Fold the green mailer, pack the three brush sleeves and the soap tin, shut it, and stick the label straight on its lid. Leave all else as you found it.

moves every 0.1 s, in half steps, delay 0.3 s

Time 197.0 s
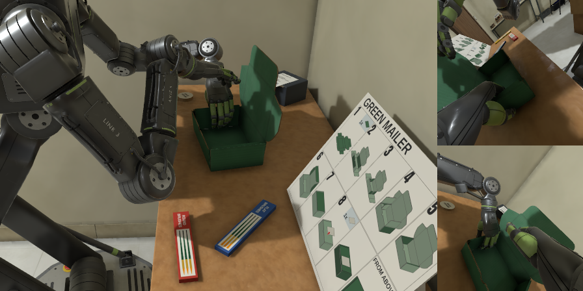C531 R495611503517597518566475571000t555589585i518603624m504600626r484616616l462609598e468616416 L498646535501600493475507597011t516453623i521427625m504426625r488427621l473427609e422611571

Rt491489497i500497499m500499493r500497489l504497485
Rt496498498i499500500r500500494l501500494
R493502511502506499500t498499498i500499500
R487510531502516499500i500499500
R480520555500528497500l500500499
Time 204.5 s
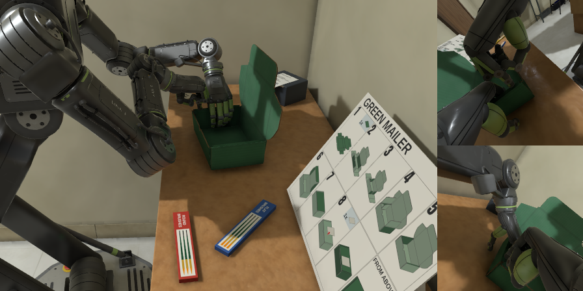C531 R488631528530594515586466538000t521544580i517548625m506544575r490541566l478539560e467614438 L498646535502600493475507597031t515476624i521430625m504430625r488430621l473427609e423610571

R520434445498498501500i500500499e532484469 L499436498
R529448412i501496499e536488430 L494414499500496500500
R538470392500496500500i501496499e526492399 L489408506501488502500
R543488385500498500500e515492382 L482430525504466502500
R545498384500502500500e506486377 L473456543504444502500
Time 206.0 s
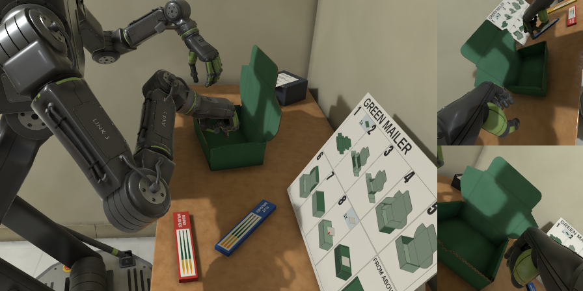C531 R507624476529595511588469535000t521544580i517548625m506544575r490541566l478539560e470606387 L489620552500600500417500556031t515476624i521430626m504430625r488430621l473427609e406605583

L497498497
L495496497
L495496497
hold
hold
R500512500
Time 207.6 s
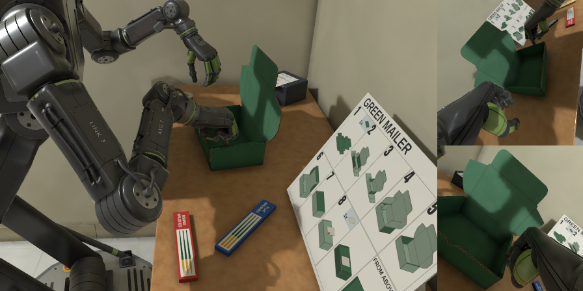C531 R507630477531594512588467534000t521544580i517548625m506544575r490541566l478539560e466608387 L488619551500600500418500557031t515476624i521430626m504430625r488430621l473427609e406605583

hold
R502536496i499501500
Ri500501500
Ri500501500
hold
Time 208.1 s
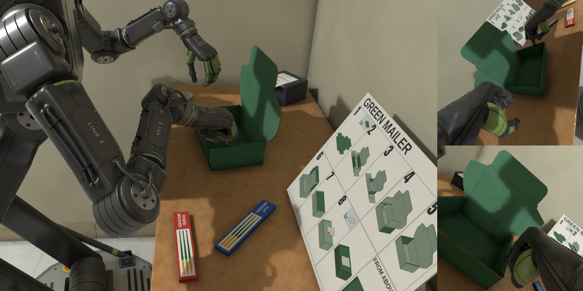C531 R507631477532594513588466534000t521544580i517547624m506544575r490541566l478539560e466608387 L487619551500600500418500557031t515476624i521430626m504430625r488430621l473427609e406605583

hold
R501510494
R502482490496502508500e518486503
R511450476496510511500i499502500
R516428453495520517500i500501500
R520434427494532528500
R525448410494540533500
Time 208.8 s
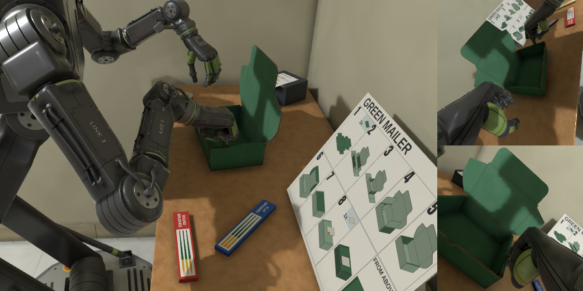C531 R507631477530595511589468534000t521544580i517547624m506544575r490541566l478539560e467607387 L488619551500600500418500557031t515476624i521430626m504430625r488430621l473427609e406605583

R523460417494536533500i500501500e524468491
R519470435494530528500e521472494
R511482463496518514500 Le501506494
R501494489498506504500i500501500
R496498498
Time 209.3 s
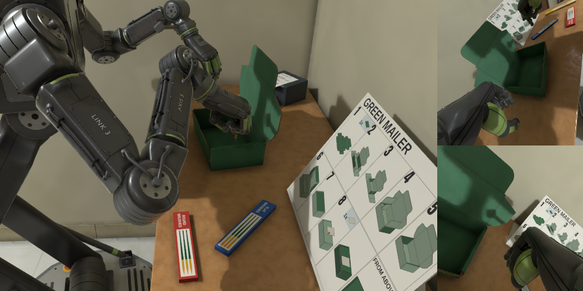C531 R513615458506600502599494508000t521544580i518545624m506544575r490541566l478539560e474600385 L488619551500600500418500557031t515476624i521430626m504430625r488430621l473427609e405605583

hold
R499498498
hold
hold
R500498500
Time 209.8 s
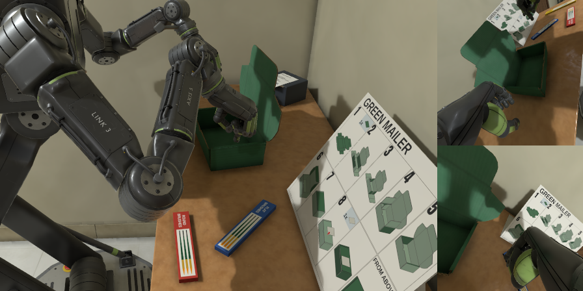C531 R514613453500600500600500500000t521544580i518545624m506544575r490541566l478539560e476598385 L488619551500600500418500557031t515476624i521430626m504430625r488430621l473427609e406606582

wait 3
Rt500501502i499504501
Rt500499516i499516504m500501511r500499505l500500501
Rt497482538i498537505m499514534r499501524l501498514
Rt494454542i500549502m498537547r497527550l499510538
Rt495449526i504547497m498557537r497554550l494542546
Rt498462506i502528496m499550517r498563528l493562528
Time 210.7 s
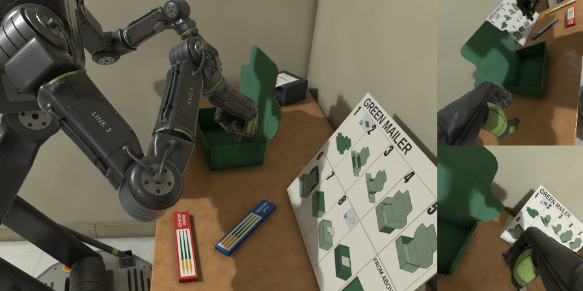C531 R514613453500600500600500500000t521544584i517549625m506543577r490540567l478539560e476598385 L488619551500600500418500557031t515476624i521430626m504430625r488430621l473427609e406606582

Rt500482498i503514497m500527503l496554504
Rt500492498m500511499l500525496
Rr500506499l501509497
B497501498
Rl499504498 B486504491
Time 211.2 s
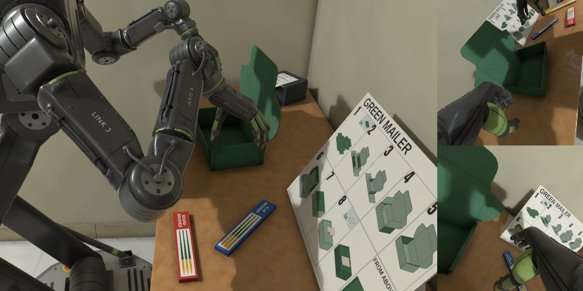C531 R514613453500600500600500500096t515491624i519603625m504603626r487600623l472593607e476598385 L488619551500600500418500557031t515476624i521430626m504430625r488430621l473427609e406606582

B471508482
B458512474
B451515469
B451515469
B456513472
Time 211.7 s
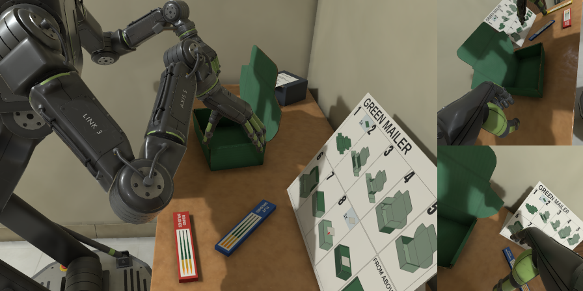C531 R509614450499600500600501497096t515488623i521604625m504607625r487607622l472604603e467598383 L486620549499600500419499559031t515476624i521430626m504430625r488430621l473427609e402606582

B469509480
B485505490
hold
hold
hold
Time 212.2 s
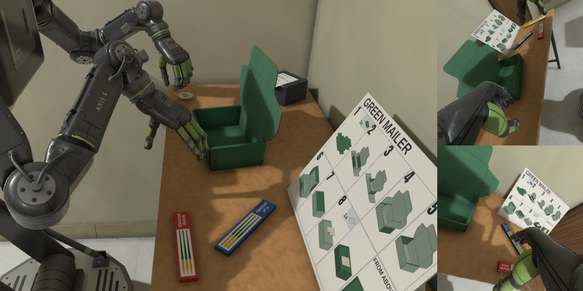C531 R478612441501600500599499487096t515488623i521604625m504607625r487607622l472605602e433598378 L465619541501600500426501567031t515476624i521430626m504430625r488430621l473427609e389606583

hold
hold
hold
hold
hold
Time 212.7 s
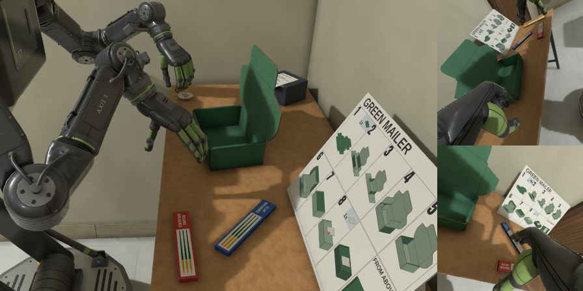C531 R480614440500600500599500486096t515488623i521604625m504607625r487607622l472605602e432598378 L467620541500600500426500567031t515476624i521430626m504430625r488430621l473427609e389606583

hold
hold
hold
hold
hold
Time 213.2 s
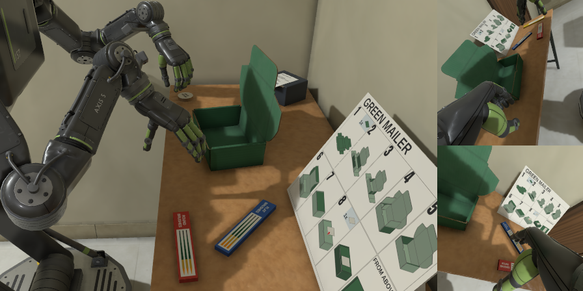C531 R479613440500600500599500486096t515488623i521604625m504607625r487607622l472605602e432598378 L467619541500600500426500567031t515476624i521430626m504430625r488430621l473427609e389606583

hold
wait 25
Le505516481
Le510536458
Le514542445
Le516540441
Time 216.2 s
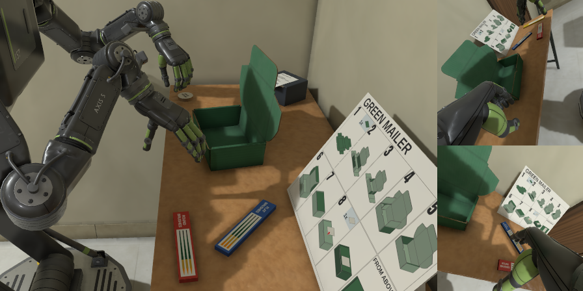C531 R479613440500600500599500486096t515488623i521604625m504607625r487607622l472605602e432598378 L466619541500600500426500567031t515476624i521430626m504430625r488430621l473427609e389606583

Le518536436
Le519532435
Le520524442
hold
hold
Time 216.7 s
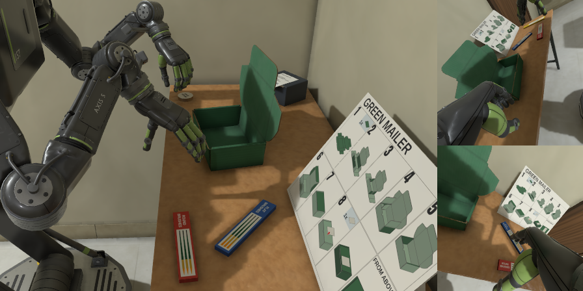C531 R479613440500600500599500486096t515488623i521604625m504607625r487607622l472605602e432598378 L466619541500600500426500567031t515476624i521430626m504430625r488430621l473427609e392616569

hold
hold
R521510491500508500500t500514502i500492501m500491500r500492500l501494503 L502504524500484500500t500508500i500492500m500492500r500492500l499493500e485496517
R546522478500516500500t500518502i500488501m500488500r500488500l501491505 L506510549500466500500t500520500i500480500m500483501r500486501l499481499e472496526
R568532470500524500500m500488500r500489500 L508516571500452500500t500524500i500476500m501481501r500478500l499478497
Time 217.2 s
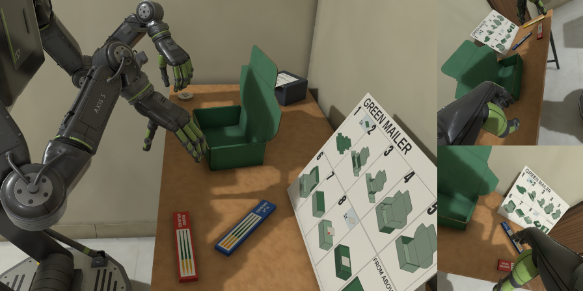C531 R479613440500600500599500486096t515488623i521604625m504607625r487607622l472605602e432598378 L466619541500600500426500567031t515476624i521430626m504430625r488430621l473427609e394619561

R583540463500528500500t500511500m500488500r500489500l500494503 L510518585500442500500m500483500
R591544460500530497500t500504500i501494499m500489500r500489500l500492503 L512520591502438499500r500489499
R592546458500532497500t500504499i501493499m500495500r500496500l500491502 L512520591502438499500
R591544460499532498500i500497500m500496500r500496500l500497501 L514518590502438499500
R588542459499532498500t500499500i500501500m500499500l500498500 L514518587502440499500
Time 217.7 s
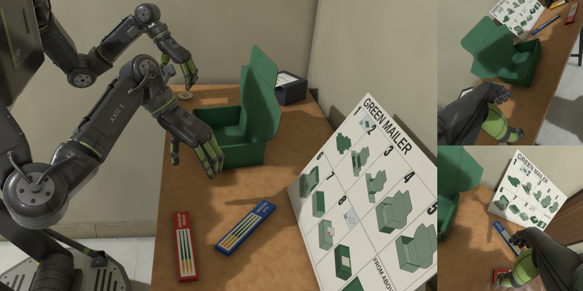C531 R493620434499600500596501470071t515506625i520592626m504592625r487593622l472596607e432598379 L468623555499600500408500539075t515499625i521407626m504410626r488409622l472405607e388619565

R575534465500526497500t499500500i500499500m500498500 L511516574500448500500
R555524476500520497500 L507510556500460500500e513504487
R528510487t500501500 L503504529502478499500
L499500508
hold
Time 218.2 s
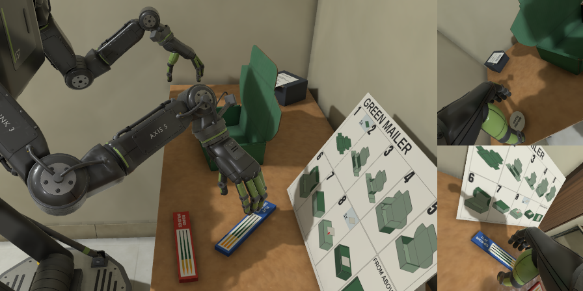C531 R517633423499600500583501445063t515508624i521587626m504585625r487585622l473588609e438599388 L472628579500600499401500484081t515502624i521405626m504405625r488405621l472405607e386620564

hold
R499498498 L499498498501500502500
hold
R500514500
R498542501e495508504
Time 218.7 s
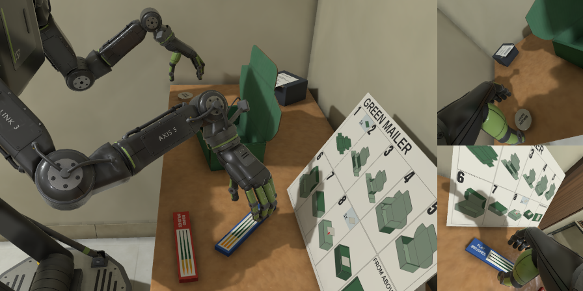C531 R521634422500600500581500441061t515509624i521585625m504585625r487585622l473587609e440598390 L473629583500600500403500474081t515502624i521405626m504405625r488405621l472405607e387621563

R496560501500502500500
R497558500
R497544500
R499518498
R497504500
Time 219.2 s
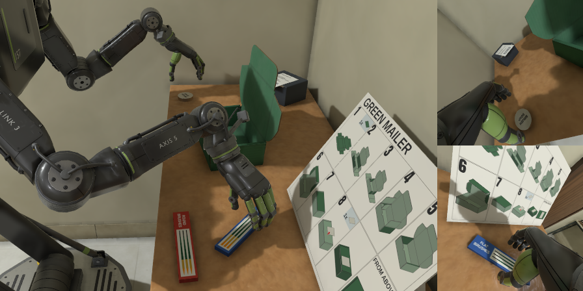C531 R521641422500600500581500441061t515509624i521585625m504585625r487585622l473587609e438600391 L473629583500600500403500474081t515502624i521405626m504405625r488405621l472405607e388621563

hold
hold
Rt500512500i500488500m500488500r500488500l500487500
hold
Rt500512500i500488500m500488500r500488500l500488500
Rt500511500i500492500
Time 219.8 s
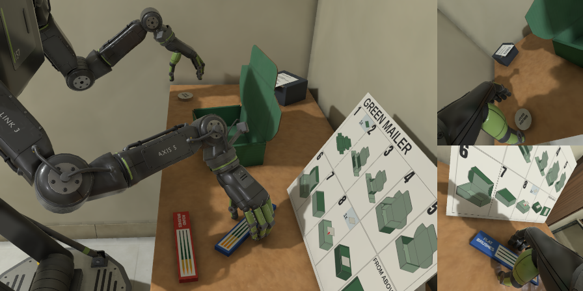C531 R521648422500600500580500440060t515509624i521584625m504584625r487585622l472587609e437602392 L473629583500600500403500474081t515502624i521405626m504405625r488405621l472405607e388621563

Rt500510500m500495500r500494500l500495500
Rt500504500i500494500m500495500
Rt501506500
R499488496t501510498i500496499m500499499l500496500
R497458497t502519496i500493498m501498499r500497499
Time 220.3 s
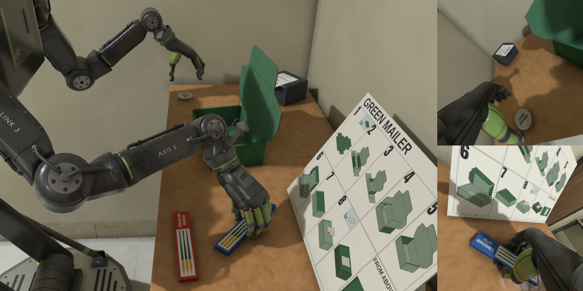C531 R521647422500600500580500441035t514520625i521571626m504570625r487570622l472572609e438602392 L473629583500600500403500474081t515502624i521405626m504405625r488405621l472405607e388621563

R497424503499498498500t502525493i499489497m501496498r501496499
R496402511500496500500t501523493m501494498
R490410542500488500500t501524493i499485496m500492498l500498500e525472505
R481440585500474500500t500523493e525484524
R474470617500464500500e520498540
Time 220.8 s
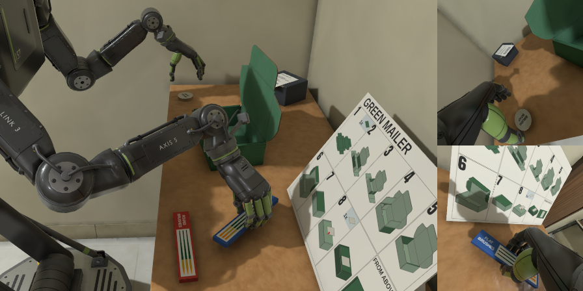C531 R521639422500600500581500441031t516523625i521569626m504569625r487568622l472567609e439600391 L473629583500600500403500474081t515502624i521405626m504405625r488405621l472405607e388621563

R469486630500460500500r500496499e518504550
R468492635500458500500t500522494
R466496633501458502500t499521494i500486497m500493498
R466496633501458502500
R466496633500458500500t499520495i500488497m500494498
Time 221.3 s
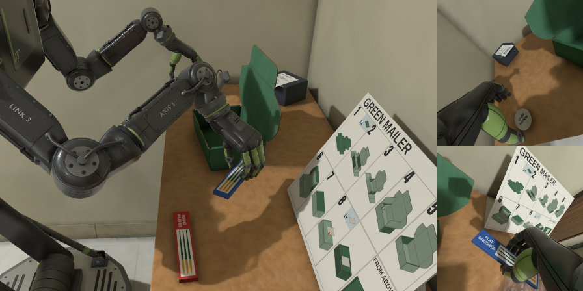C531 R517626442500600500591500459030t516524624i521569626m504569625r488568622l472565609e444597398 L473629583500600500403500474081t515502624i521405626m504405625r488405621l472405607e388621563

R468496632502460499500t499518495i500489497m501495498e513492570
R468496632502460499500t499517496i500490497r500497499e512486572
R472494618502462499500t499516496i500491497
R476496597503468500500i500491498m500496499
R484496562501480502500t500519495i500490497m500495498
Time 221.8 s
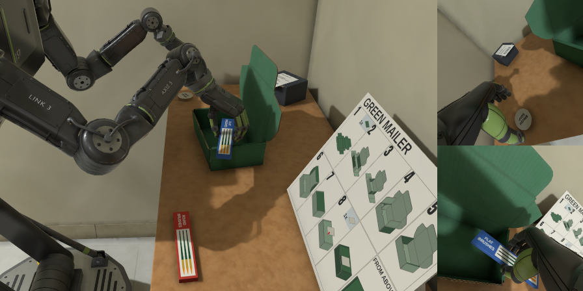C531 R508625483500600499600500502030t515523625i521568626m504568625r487568622l472565609e448597417 L473629583500600500403500474081t515502624i521405626m504405625r488405621l472405607e388621563

R492496525t500522494i499489497
R498498501502498499500i499488497m500494498
R499498496t500523493
Rt500524493i500487497
hold
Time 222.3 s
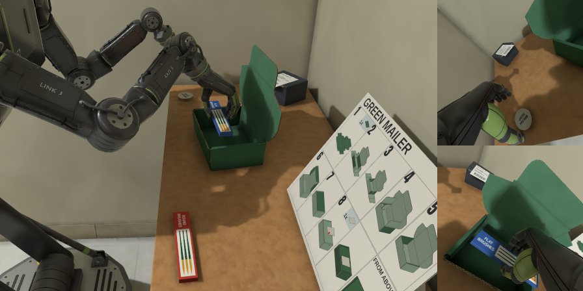C531 R503625506499600499597501525030t515523625i521568625m504568625r487568622l472565609e449594430 L473629583500600500403500474081t515502624i521405626m504405625r488405621l472405607e388621563

Rt500523494
R496496498
Rt500521494i499488496
Rt500520495i499489497
hold
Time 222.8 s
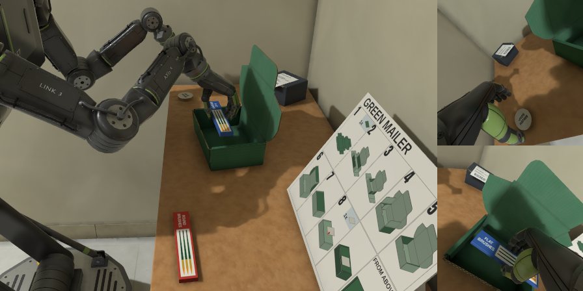C531 R503625506500600500597500526030t515523624i521568626m504568625r487568622l472565609e449594430 L473629583500600500403500474081t515502624i521405626m504405625r488405621l472405607e388621563

hold
R498530501
R498562504
R497580503
R498578501
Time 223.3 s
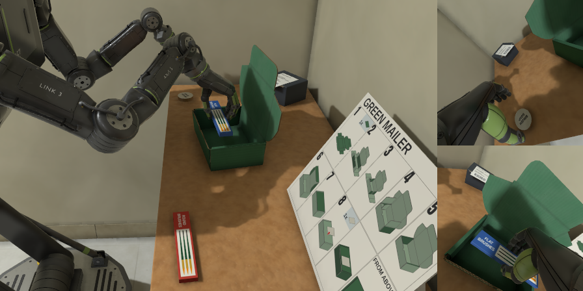C531 R502624506500600500597500526030t515523624i521568625m504568625r487568622l472565609e449594430 L473629583500600500403500474081t515502624i521405626m504405625r488405621l472405607e388621563

R497564500e487516503
R499544498
R500522497
hold
hold
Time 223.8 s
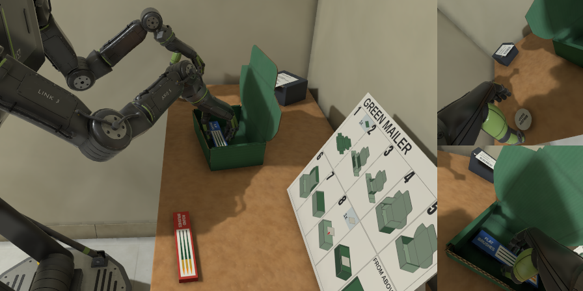C531 R502642507499600500597501526030t515523624i521568625m504568625r487568622l472565609e444601431 L473629583500600500403500474081t515502624i521405626m504405625r488405621l472405607e388621563

Rt500515497i500492498m500496499r501498499
Rt500505499i500497499m500499499r500499500
Rt500499500i500501500m500501500r500501500l500501500
Rt500497500i500503500m500503500r500503500l500504500
Rt500495500i500505500m500505500r500505500l500506500
Rt500493500i500509500m500508500r500509500l500513500
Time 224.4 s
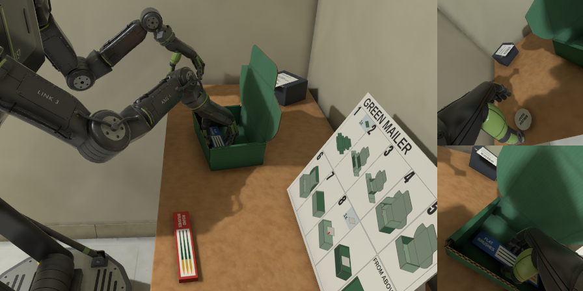C531 R502647507500600500597500526032t515522625i521569625m504569625r487568622l472565609e444601431 L473629583500600500403500474081t515502624i521405626m504405625r488405621l472405607e388621563

Rt500495500m500506500l500512500
Rt500499500i500506500
hold
hold
hold
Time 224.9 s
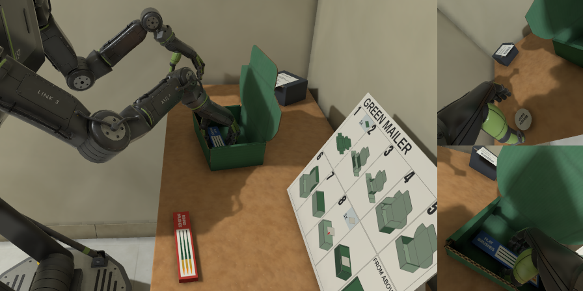C531 R502647507500600500597500526047t514515625i521578625m504577625r487577622l472578609e444601431 L473629583500600500403500474081t515502624i521405626m504405625r488405621l472405607e388621563

Ri500499500
Ri500498500
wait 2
R497468497t501501500i500499500
R497434497
R498410494
R497406484500502500500
R490428444e518484452
R485456399500502500500
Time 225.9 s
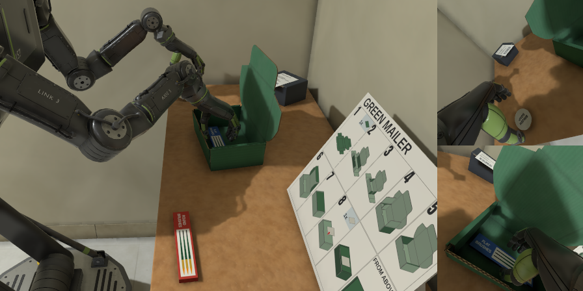C531 R502640507500600500597500526046t515516625i521577625m504577625r487578622l472580609e445600431 L473629583500600500403500474081t515502624i521405626m504405625r488405621l472405607e388621563

R481480371500504500500 L499496496
R477494364
R477498364500502503500
R477498364500504503500e463496381
R477498364
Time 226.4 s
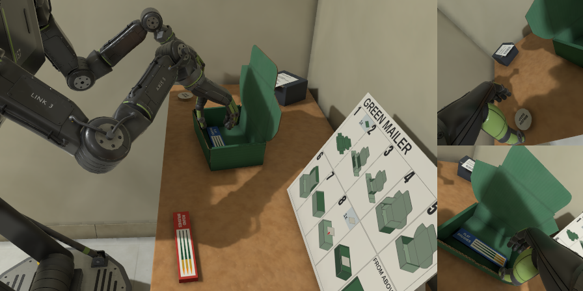C531 R500624488501600500597499523046t515517625i521577625m504577625r487578622l472580609e447598413 L473629583500600500403500474081t515502624i521405626m504405625r488405621l472405607e388621563

R477498364500502500500
R478498366498504501500
R477498367498504501500
R478496368500504500500
R476498370e419430401
